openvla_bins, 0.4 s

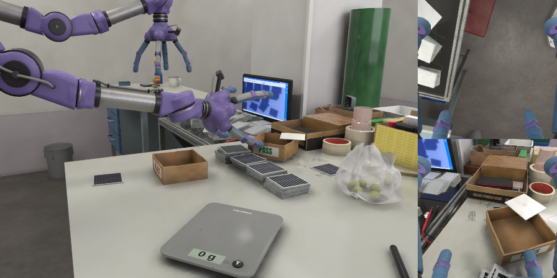R 118 -76 1155, 73 5 68, 35 83 -44, 195, tips 0 -110 179, 110 0 178, 0 110 178, -110 0 179. L -192 -292 1460, 0 96 26, -2 26 -96, 195, tips 0 110 179, 110 0 179, 0 -110 179, -110 0 179. Camera 361, 0 -96 -26

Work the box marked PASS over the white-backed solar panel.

134 125 135 128 128 128 255 128 128 128 128 128 128 128 128 128 128 128 128 128 128 128 128 128 128 255 128 128 128 128 128 128 128 128 128 128 128 128
